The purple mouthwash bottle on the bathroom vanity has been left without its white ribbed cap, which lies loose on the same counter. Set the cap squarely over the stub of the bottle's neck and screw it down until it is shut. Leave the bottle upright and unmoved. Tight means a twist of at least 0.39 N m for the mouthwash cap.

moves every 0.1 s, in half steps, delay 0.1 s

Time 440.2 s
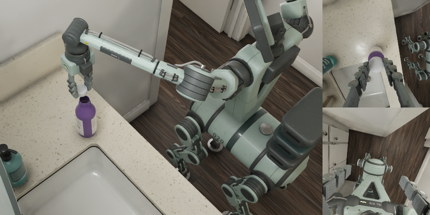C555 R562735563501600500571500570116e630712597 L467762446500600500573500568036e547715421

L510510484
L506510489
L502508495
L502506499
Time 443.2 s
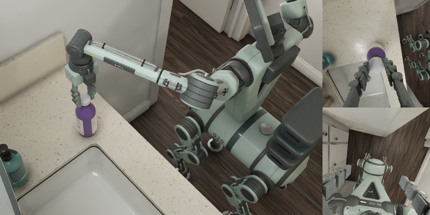C555 R562735563500600500571500570116e630712597 L470768442500600500573500568036e550717417

L500500500
hold
hold
hold
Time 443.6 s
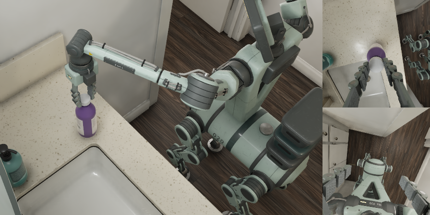C555 R562735563500600500571500570116e630712597 L470768442500600500573500568036e550717417

hold
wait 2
L499504498
L499510498
L499516498500504500500
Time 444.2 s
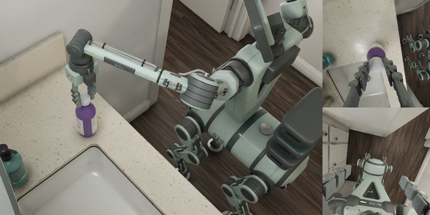C555 R562735563500600500571500570116e630712597 L470768442500600500573500568036e550717417

L499518498500510500500
L497520499500518500500
L497522499499526498500
L497522499499534498500
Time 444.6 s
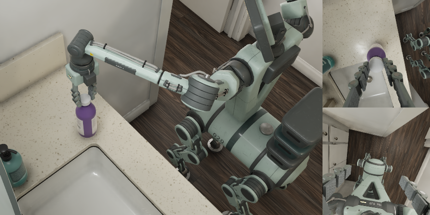C555 R562735563500600500571500570116e630712597 L470768442499600500578501563036e550718416

L497522499499542498500
L499522498499546498500
L499522498499546498500
L497522499499546498500
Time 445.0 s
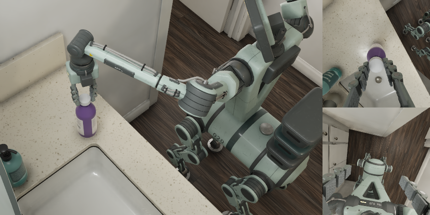C555 R562735563500600500571500570116e630712597 L470768442499600500593501537036e548721413

L497522499499546498500
L497520499499546498500
L497522499499548498500
L497522499499548498500
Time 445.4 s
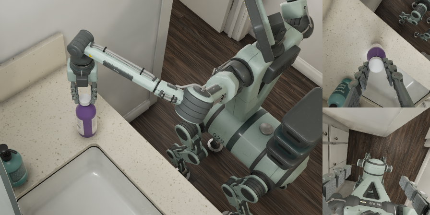C555 R562735563500600500571500570116e630712597 L469768442499600500600501504036e547725411

L497520499499546498500
L497520499499546498500
L497522499499546498500
L497522499500546500500
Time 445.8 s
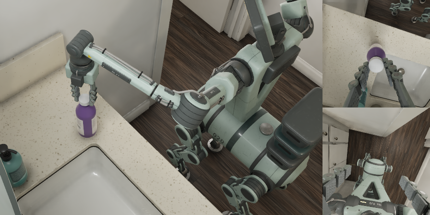C555 R562735563500600500571500570116e630712597 L469768442500600500595500469036e545729409

L497522499500548500500
L497520499499548498500
L497522499499546498500
L497522499499546498500
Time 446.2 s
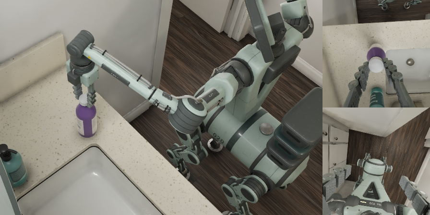C555 R562735563500600500571500570116e630712597 L469768443499600500578501438036e543733408

L497520499499546498500
L497520499499546498500
L497522499499546498500
L497522499499546498500
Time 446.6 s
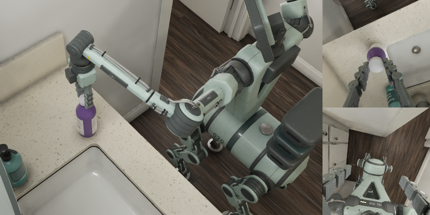C555 R562735563500600500571500570116e630712597 L469769443499600500553501415036e542736407

L497520499499548498500
L497522499499548498500
L497522499499546498500
L497520499499546498500
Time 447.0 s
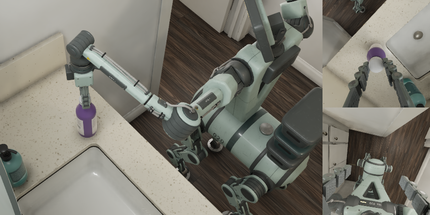C555 R562735563500600500571500570116e630712597 L469769443499600501520501402036e540739406

L497520499499546498500
L497522499499546498500
L497522499499546498500
L497520499499548498500
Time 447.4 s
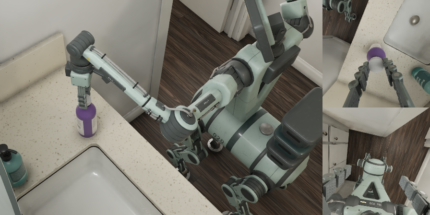C555 R562735563500600500571500570116e630712597 L469769443499600501486501401036e539742406

L497520499499548498500
L497522499499546498500
L496522500497546499500
L496520500497546499500
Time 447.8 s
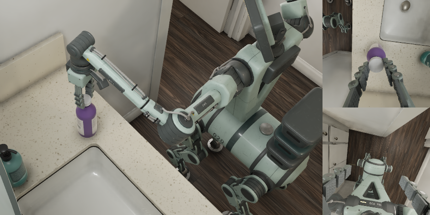C555 R562735563500600500571500570116e630712597 L469769444499600501453500412036e537745405

L496520500499546498500
L497520499499548498500
L497520499499548498500
L497520499499546498500
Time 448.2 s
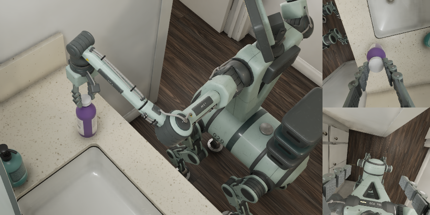C555 R562735563500600500571500570116e630712597 L470769444499600501425500433036e536747405

L496520500499546498500
L496522500497546499500
L497520499497546499500
L497520497499544498500
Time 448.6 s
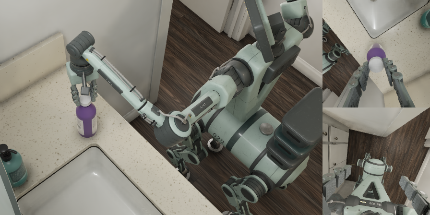C555 R562735563500600500571500570116e630712597 L470769444499600501407500463036e535748405

L495522498499540498500
L496520500499538498500
L496520500497534499500
L496520500499532498500
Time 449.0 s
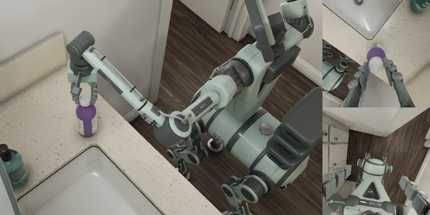C555 R562735563500600500571500570116e630712597 L470769444500600501400500493036e535748405

L497522497499530498500
L497520497499528498500
L496520500499528498500
L496522500497528499500
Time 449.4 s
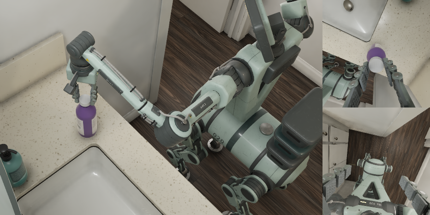C555 R562735563500600500571500570116e630712597 L470769444500600501401499515036e535748405

L497522499499528498500
L497520497499528498500
L495520498499528498500
L496522500499528498500
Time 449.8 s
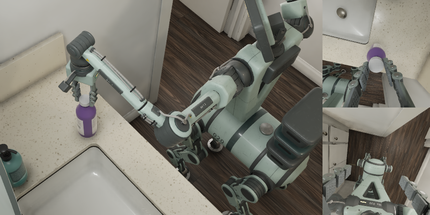C555 R562735563500600500571500570116e630712597 L471769443499600501406499535036e535748405

L496522500497528499500
L495520498498524501500
L493520499500516500500
L493522499500512500500
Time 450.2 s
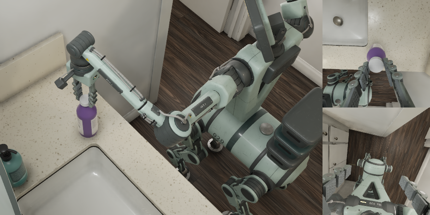C555 R562735563500600500571500570116e630712597 L471769443500600500415500553036e535748405

L493522499500512500500
L491520500500510500500
L491520500500510500500
L492522502501510502500
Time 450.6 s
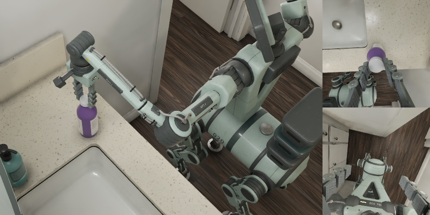C555 R562735563500600500571500570116e630712597 L471769443501600500419501559036e535748406

L492522502501510502500
L492520502500510500500
L492520502500510500500
L492522502503512501500
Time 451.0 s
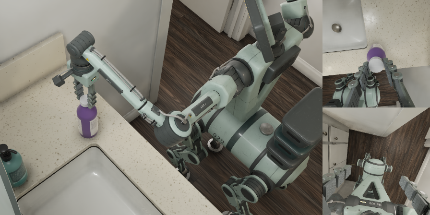C555 R562735563500600500571500570116e630712597 L471769443501600500423501564036e535747406

L492522502503512501500
L493520503500514500500
L493520503500522500500
L493522503502524499500
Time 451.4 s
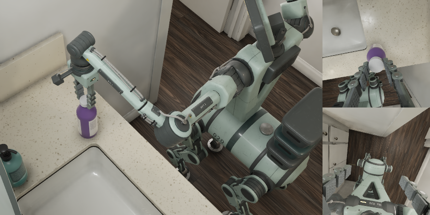C555 R562735563500600500571500570116e630712597 L471769443500600500429500570036e535748405

L495522503502516499500
L497502499500496500500
hold
hold
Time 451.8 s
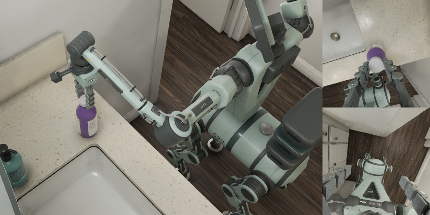C555 R562735563500600500571500570116e630712597 L471769443500600500435500576036e536747406

hold
hold
L498504501
L500508500
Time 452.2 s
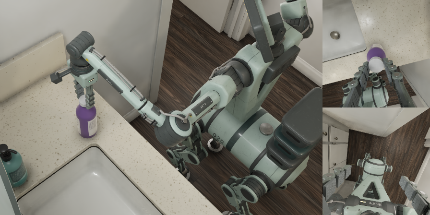C555 R562735563500600500571500570116e630712597 L471769443500600500434500575036e536747405

L499514498
L497520499
L496526500
L496532500
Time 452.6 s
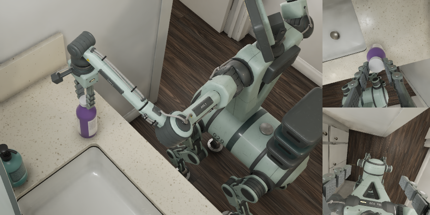C555 R562735563500600500571500570116e630712597 L471769443499600500434499575036e536747405

L496534500
L496536500498504496500
hold
L494538501500506496500
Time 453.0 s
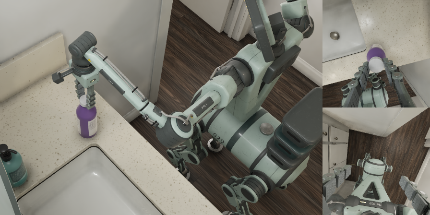C555 R563735563500600500571500570116e630712597 L471769443498600500434499575036e536748405

L495538498500506496500
L495538498498506496500
L496538500498508496500
hold
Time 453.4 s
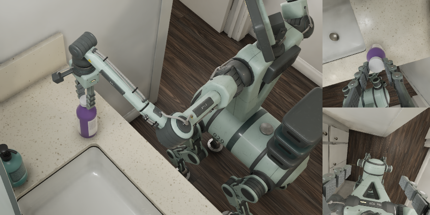C555 R563735563500600499571500570116e630712597 L471769443498600501436498577036e536748404

hold
L493536499497504495500
L493538499
hold
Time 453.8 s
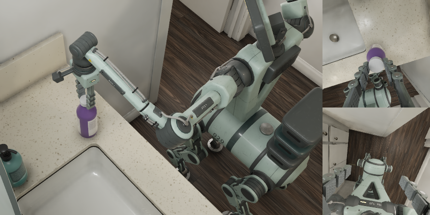C555 R563735563500600499571500570116e630712597 L471769443498600500438498578036e536748405

L495538498500504496500
L495538498500506496500
L493538499497506495500
L493538499497506495500
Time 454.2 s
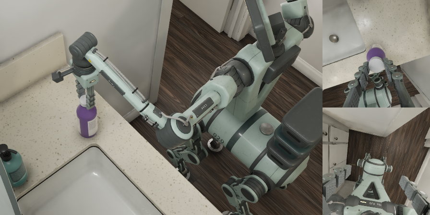C555 R563735563500600499571500570116e630712597 L471769443498600501439498580036e536749404

L495536498498506496500
L495538498498506496500
L493538499497506495500
L493538499497508495500
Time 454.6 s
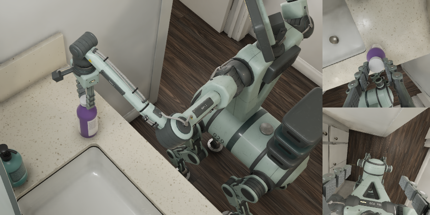C555 R563735563500600499571500570116e630712597 L472769443498600501442498581036e536749404

hold
L494538496498506496500
L492538497498508496500
hold
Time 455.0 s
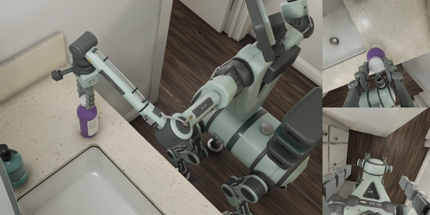C555 R563735563500600499571500570116e630712597 L472769443498600501445498583036e536749404

L492538497497506495500
L492538497498508496500
L492540497498506496500
L490540498498506496500
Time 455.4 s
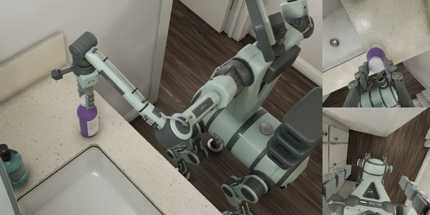C555 R563735563500600499571500570116e630712597 L472769443498600501448498586036e536750404

L490538498497506495500
L490538498497506495500
L490538498498506496500
L490538498498506496500
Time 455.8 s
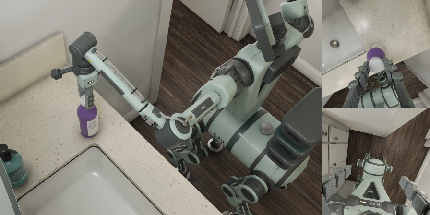C555 R563735563500600499571500570116e630712597 L472769443499600501451499587036e535749405

hold
L490540498498504496500
hold
L490538498498504496500
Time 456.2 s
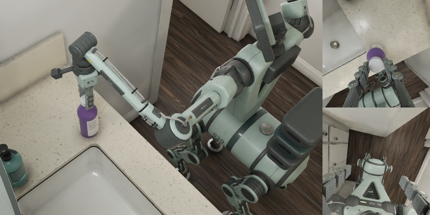C555 R563735563500600499571500570116e630712597 L472769443499600501453499588036e535750404

hold
L490540498
L490540498498504496500
L490538498
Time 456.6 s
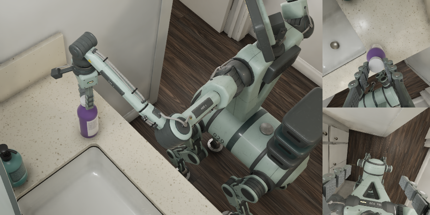C555 R563735563500600499571500570116e630712597 L472769443499600501453499588036e535750404

hold
L490538498498504496500
hold
hold
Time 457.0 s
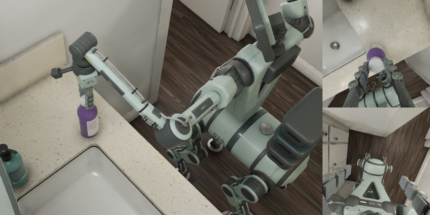C555 R563735563500600499571500570116e630712597 L472769443499600501455499589036e535750404

Le505502496
hold
hold
hold
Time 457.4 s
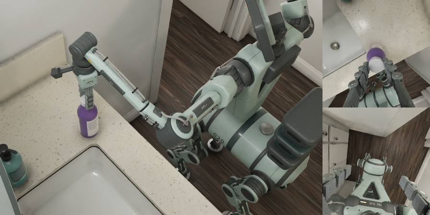C555 R563735563500600500571500570116e630712597 L472769443499600501455499589036e536749404

hold
hold
hold
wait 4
L490530498
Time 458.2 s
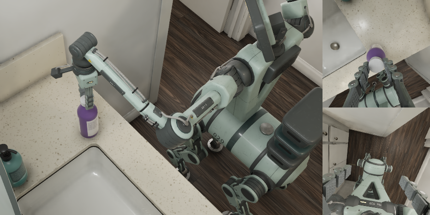C555 R563735563500600499571500570116e630712597 L472769443499600501455499589036e536749404

L490520498
L491512500
L494508501
L496506500
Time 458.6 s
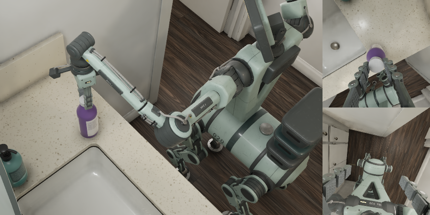C555 R562735563500600500571500570116e630712597 L471769443500600501456499590036e536748405

L497504499
L497502499498496501500
L499502498498492501500
L499502498498484501500
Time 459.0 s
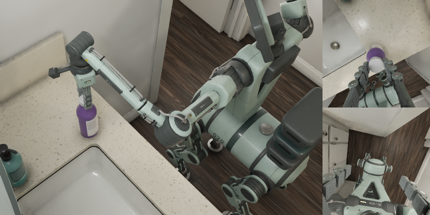C555 R562735563500600500571500570116e630712597 L471769443500600501454499589036e536747405

L499502498498478501500
L498502501497476499500
L498500501499474498500
L499502498500472500500
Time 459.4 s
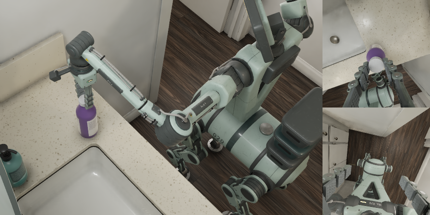C555 R562735563500600500571500570116e630712597 L470769443500600500440500580036e536746405

L499502498498472501500
L500502500498472501500
L498502501499474498500
L500502500499474498500
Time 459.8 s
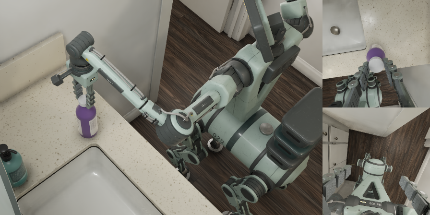C555 R562735563500600500571500570116e630712597 L470769443500600500424500565036e537745405

L500502500500472500500
L500502500498472501500
L499502498497474499500
L499502498499474498500
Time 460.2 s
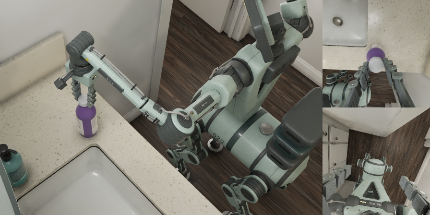C555 R562735563500600500571500570116e630712597 L470769443499600500412499548036e537744405

L500502500499476498500
L500502500499482498500
L500502500500490500500
L500502500500496500500
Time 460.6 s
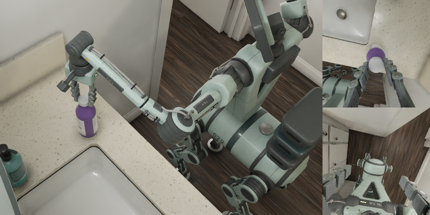C555 R562735563500600500571500570116e630712597 L470769443500600500406500533036e537743406

L500502500499498498500
hold
hold
Le503492503
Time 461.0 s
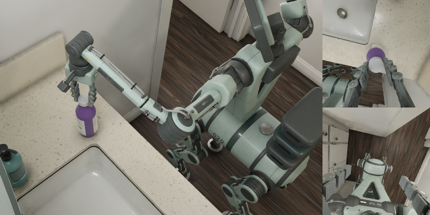C555 R562735563500600500571500570116e630712597 L470769443500600500405500532036e537743406

L503504501
Le509486500
L503506501e510480502
L503508501e508484503
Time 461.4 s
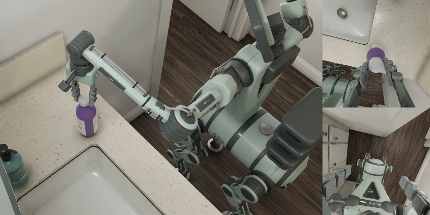C555 R562735563500600500571500570116e630712597 L470769443499600500405499532036e539741406

Le508488503
L500510500e504488505
L500512500502500495500e504488505
L498516501e504486505
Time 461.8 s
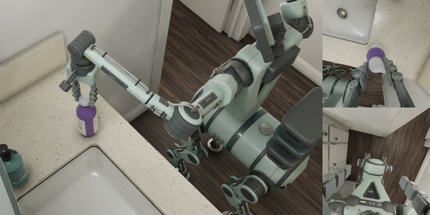C555 R562735563500600500571500570116e630712597 L471769444499600500405499532036e541738406

L497518499e503490503
L496520500e503492503
L496524500e502492504
L496526500e502494504
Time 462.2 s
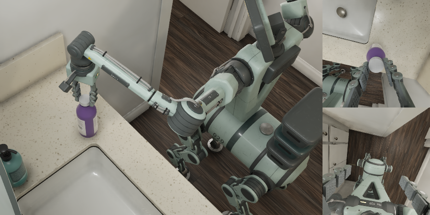C555 R562735563500600500571500570116e630712597 L471769444499600501405499532036e543734407

L496528500e503494503
L494528501e502494504
L494530501502500495500e502494504
hold
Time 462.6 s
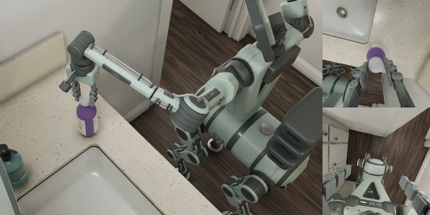C555 R563735563500600500571500570116e630712597 L471769444500600501405499532036e544731408

hold
hold
hold
hold
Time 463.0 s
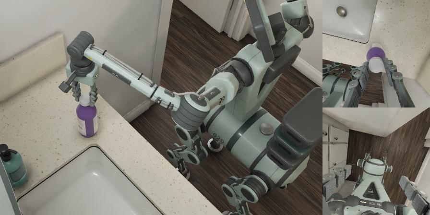C555 R563735563500600500571500570116e630712597 L471769444500600502405499532036e545730409

hold
hold
L494532501
hold
L491536500
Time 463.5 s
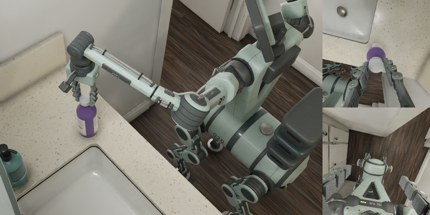C555 R563735563500600500571500570116e630712597 L471769444500600502405500532036e545730409

L491538500500502496500
L491540500
L491544500499500494500
L491546500
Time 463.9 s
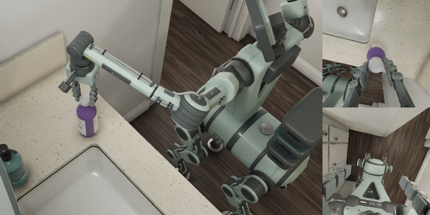C555 R563735563500600500571500570116e630712597 L471769444500600502405500532036e544730409

L489548501
L491550500
L491550500501502493500
hold
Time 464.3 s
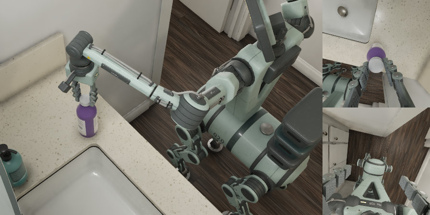C555 R563735563500600500571500570116e630712597 L471769444501600501405501532036e544730409

L491550500500500496500
L491544500
hold
hold
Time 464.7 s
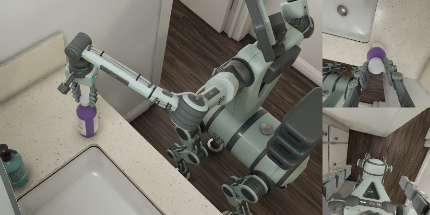C555 R563735563500600500571500570116e630712597 L471770444502600502405502532036e543731409

hold
hold
L491540500
L491536500
